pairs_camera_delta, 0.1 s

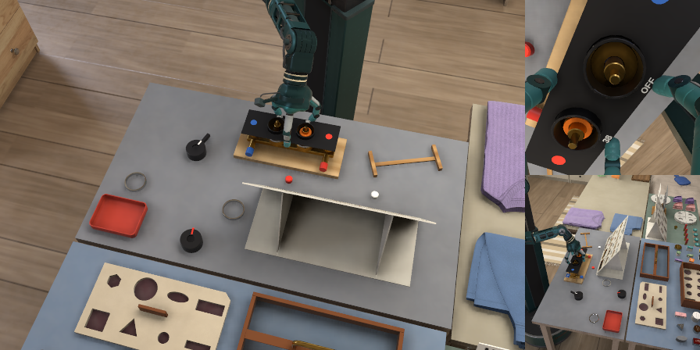R 83 -143 1534, 3 52 85, 25 -83 50, 100, tips 0 -69 152, 46 27 152, -46 27 152. Base. Camera 1321, -3 -52 -85

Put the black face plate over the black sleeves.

position x=+0 y=+0 z=+1 rotation rx=+0.1 ry=+0.0 rz=+0.0 grip=+6 thumb thumb_x=+0 thumb_y=-4 thumb_z=+0 index index_x=+3 index_y=+1 index_z=+0 middle middle_x=-3 middle_y=+1 middle_z=+0 | base forward=+0 left=+0 turn_left=+0.0
